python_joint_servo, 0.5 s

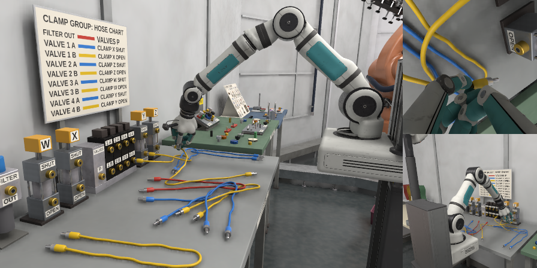R joints -10 37 93 153 -35 -74, 715 49 69, 33 -21 -92, 20 -94 28, 15, tips 0 -9 147, -20 7 93, 16 21 146, -6 8 147, 12 4 124. Torso joints 670. Base. Camera 123 1132 393, 40 -89 -22, -91 -42 1
arm.servo_j([-0.172, 0.651, 1.627, 2.669, -0.605, -1.295])
arm.gripper.move(0.015)
arm.move_thumb(0.000, -0.009, 0.147)
arm.move_index(-0.020, 0.007, 0.093)
arm.move_middle(0.016, 0.021, 0.146)
arm.move_ring(-0.006, 0.008, 0.147)
arm.move_little(0.012, 0.004, 0.124)
torso.move(0.670)
base.move(0.000, 0.000, 0.000)

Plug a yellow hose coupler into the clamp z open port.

arm.servo_j([-0.154, 0.649, 1.644, 2.678, -0.527, -1.563])
arm.gripper.move(0.000)
arm.move_thumb(0.000, -0.006, 0.145)
arm.move_index(-0.020, 0.007, 0.094)
arm.move_ring(-0.005, 0.006, 0.146)
arm.move_little(0.013, 0.004, 0.124)
